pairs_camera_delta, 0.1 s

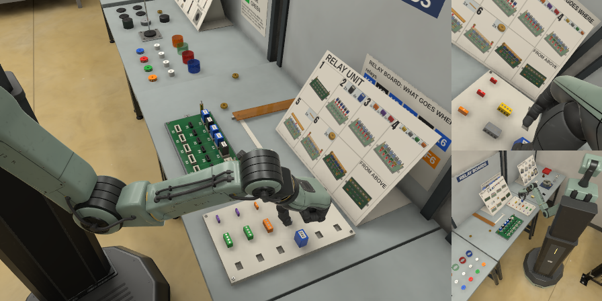R 169 156 822, 0 71 71, 93 -26 27, 17, tips 20 31 149, 20 81 150, 8 52 89, -13 48 79. Base. Camera 784, -1 -71 -71

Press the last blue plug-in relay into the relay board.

position x=+14 y=+31 z=+0 rotation rx=-0.2 ry=+0.4 rz=-0.1 grip=-1 thumb thumb_x=+0 thumb_y=+0 thumb_z=+0 index index_x=+0 index_y=+0 index_z=+1 middle middle_x=+0 middle_y=+0 middle_z=+0 ring ring_x=+0 ring_y=+0 ring_z=-1
